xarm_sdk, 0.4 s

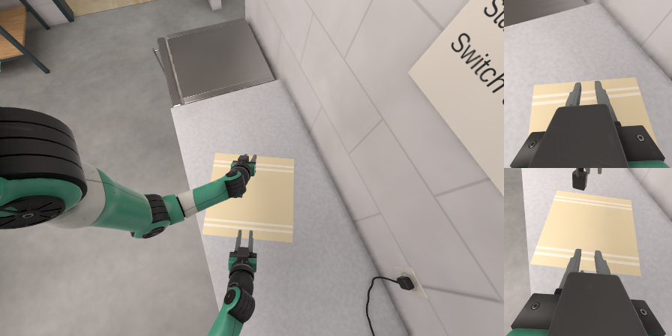R 209 122 124, 22 69 -69, 95 -31 0, 26. L 300 398 125, 35 61 -71, 92 -38 13, 26. Base. Head 75 68. Camera 215 54 906, 10 35 -93, 97 -26 0
right.set_servo_cartesian([209.4, 121.7, 124.1, -179.7, -46.6, 71.7])
right.set_gripper_position(276)
left.set_servo_cartesian([299.7, 398.4, 124.8, 169.8, -43.9, 74.6])
left.set_gripper_position(278)
base.move(0.0, 0.0, 0.0)
head.move(74.8, 68.5)

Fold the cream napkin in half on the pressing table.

right.set_servo_cartesian([209.4, 121.8, 85.4, -179.7, -46.6, 71.7])
left.set_servo_cartesian([299.6, 398.4, 86.0, 169.8, -43.9, 74.6])
base.move(-0.1, -0.1, 0.0)
